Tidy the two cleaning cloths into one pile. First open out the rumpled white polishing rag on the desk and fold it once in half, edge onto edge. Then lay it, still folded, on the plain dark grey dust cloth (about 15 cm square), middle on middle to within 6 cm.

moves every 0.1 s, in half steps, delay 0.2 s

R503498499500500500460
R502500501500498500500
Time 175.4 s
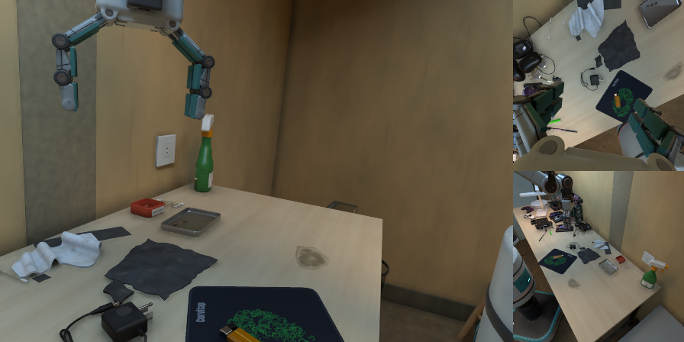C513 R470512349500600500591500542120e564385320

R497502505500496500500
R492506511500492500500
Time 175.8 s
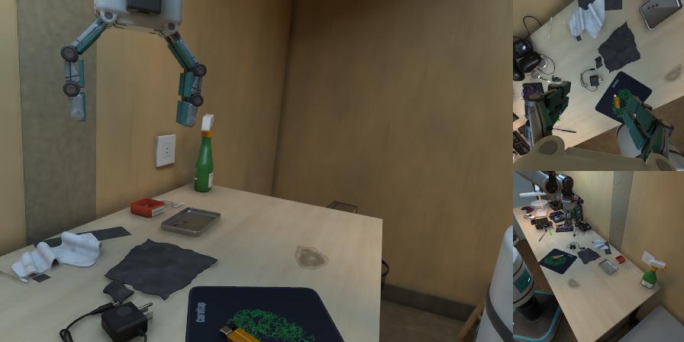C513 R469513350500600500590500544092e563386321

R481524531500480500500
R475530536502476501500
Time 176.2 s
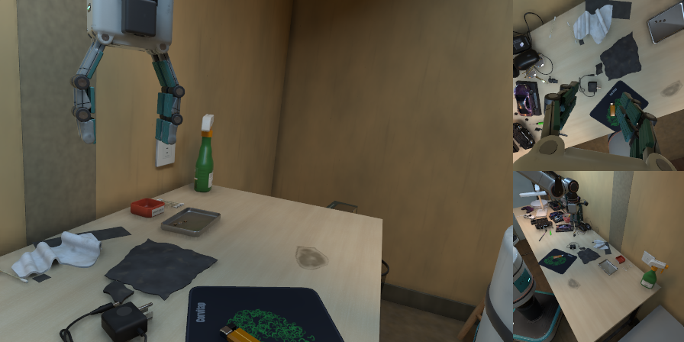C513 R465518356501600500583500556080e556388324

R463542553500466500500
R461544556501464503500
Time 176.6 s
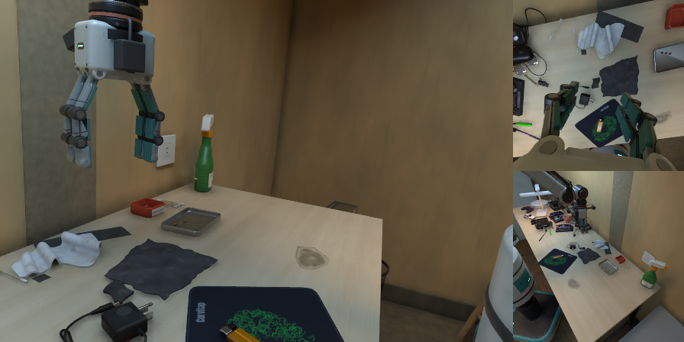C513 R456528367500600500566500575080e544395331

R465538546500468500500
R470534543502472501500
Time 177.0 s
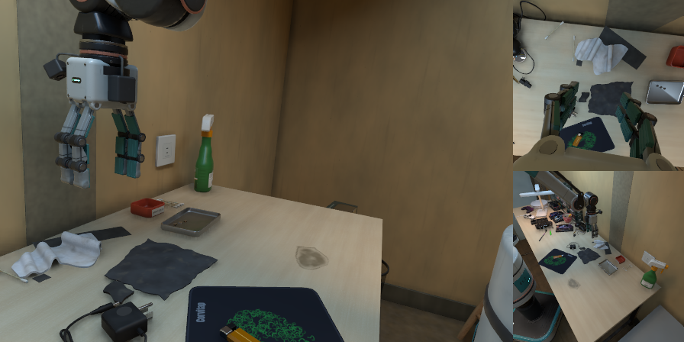C513 R447538379501600499544500590080e533405339

R483518525502484501500
R489514516500488500500
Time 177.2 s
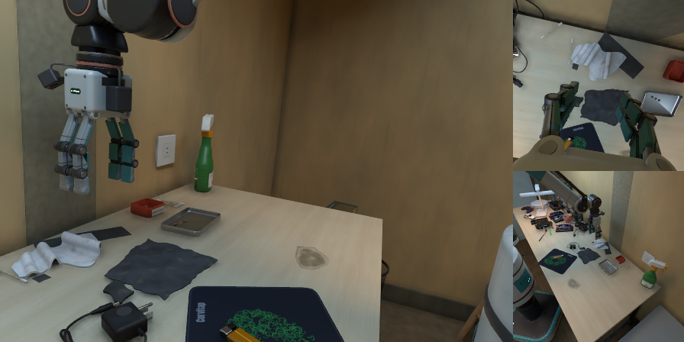C513 R445541382500600500538500592080e529408342

R494508513500492500500
R497502508
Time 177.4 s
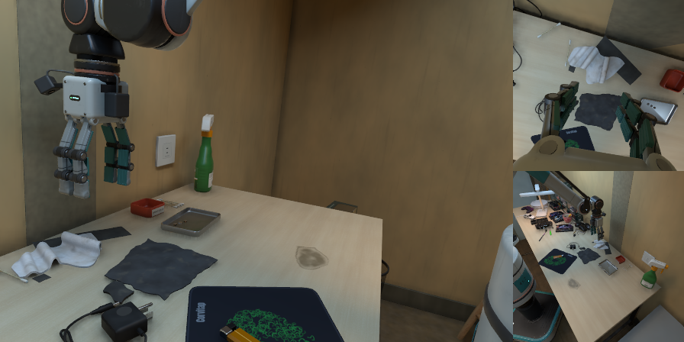C513 R442544385500600500531500595080e527411344

R502498501501498503500
hold
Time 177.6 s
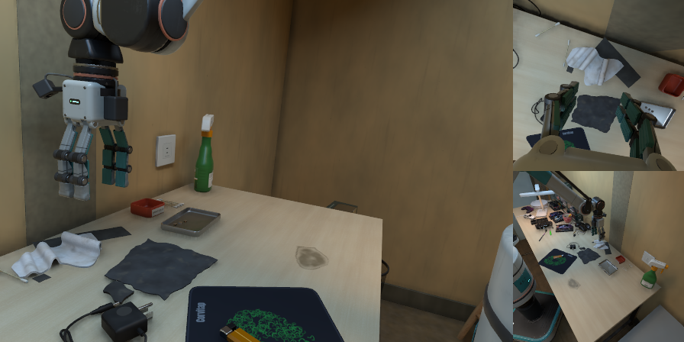C513 R442545387501600500528500596080e525413345

R503496499500500500500
hold
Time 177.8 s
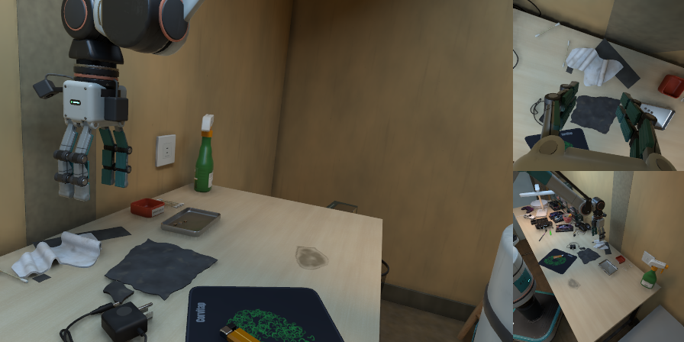C513 R442545387500600500528500596080e525413345

hold
hold
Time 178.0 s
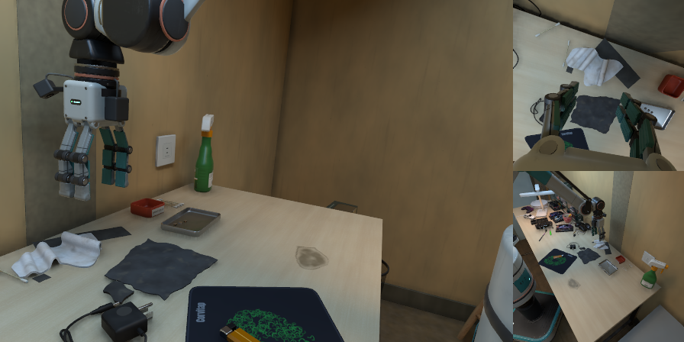C513 R441545387500600500528500596080e525413345

hold
R504494498
R505492496
R504494498
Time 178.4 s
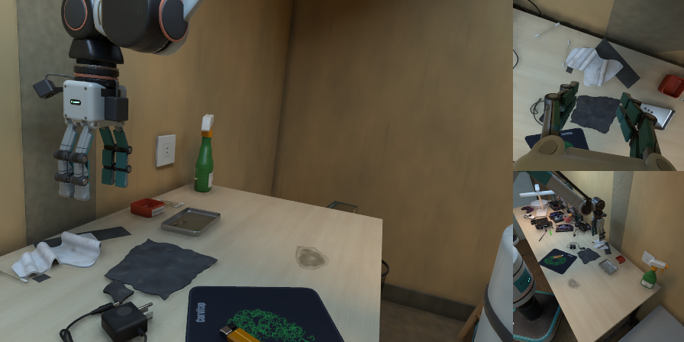C513 R441545387500600500528500596080e525413345

hold
hold
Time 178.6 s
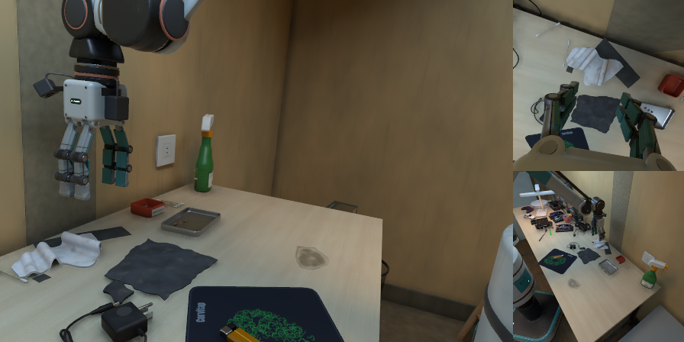C513 R442545386500600500528500596080e526412345

R499506502500500500460
R494516501
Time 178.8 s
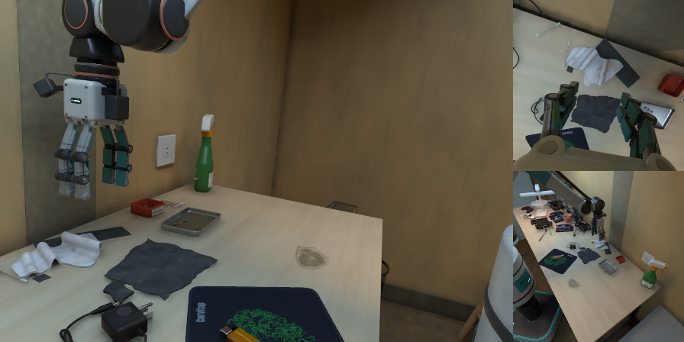C513 R442545387500600500528500596080e526412345

R488530504
R483542507
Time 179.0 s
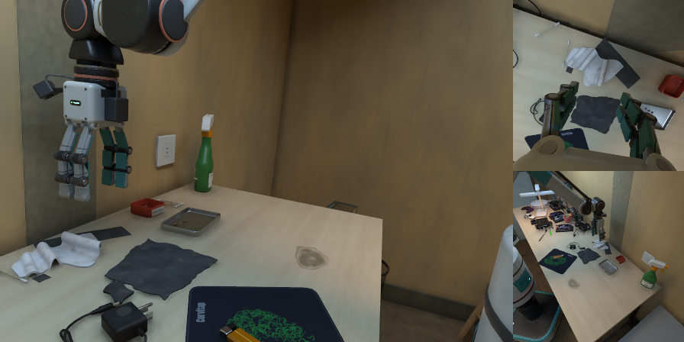C513 R441546387500600500528500596080e525413345

R480552511
R482556509
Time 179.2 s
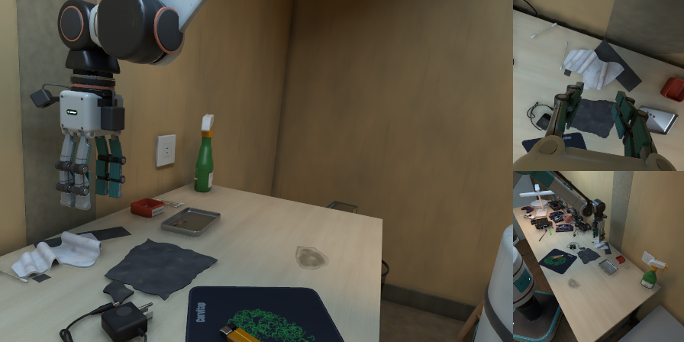C513 R439550387500600500528500596051e523416346

R485552507
R489544505
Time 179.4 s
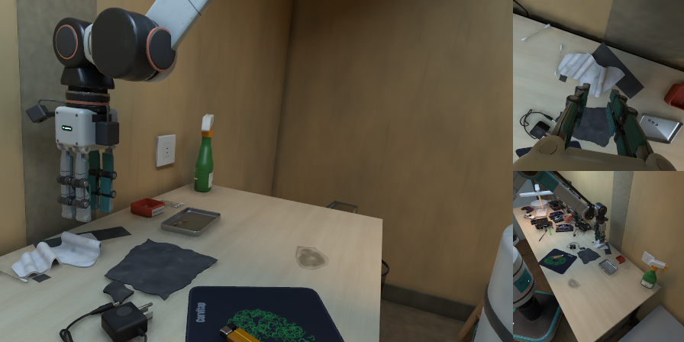C513 R437557389500600500528500596040e519421348

R496534502
R501526498
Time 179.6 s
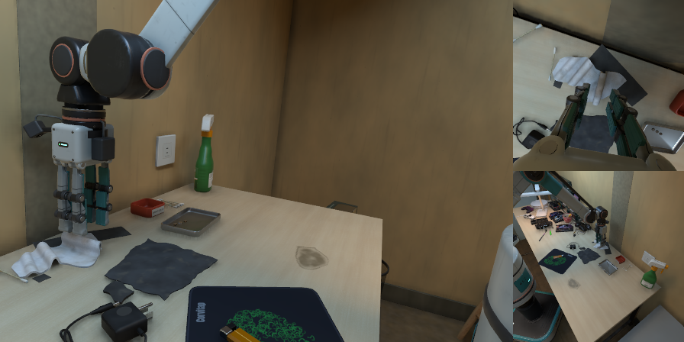C513 R435563389500600500528500596040e516426350

R501516498
R501508498500500500460
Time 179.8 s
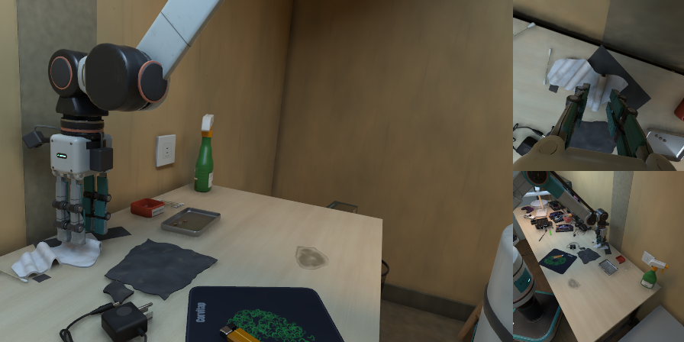C513 R435567390500600500528500596040e514429351

R503502499
R503500499
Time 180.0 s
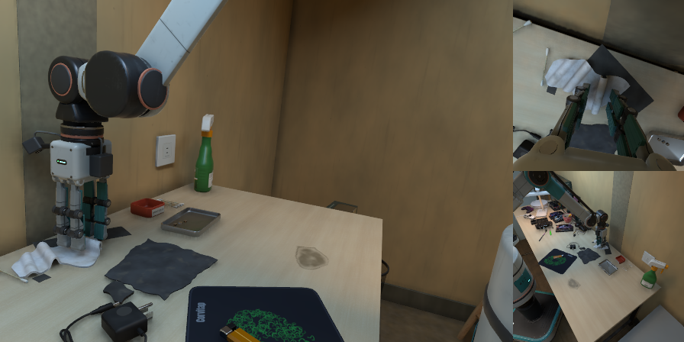C513 R435569390500600500528500596040e513431351

hold
hold
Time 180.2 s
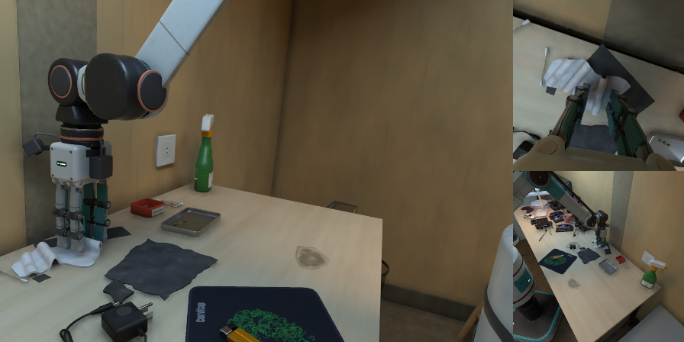C513 R435569390500600500528500596037e513431351

hold
hold
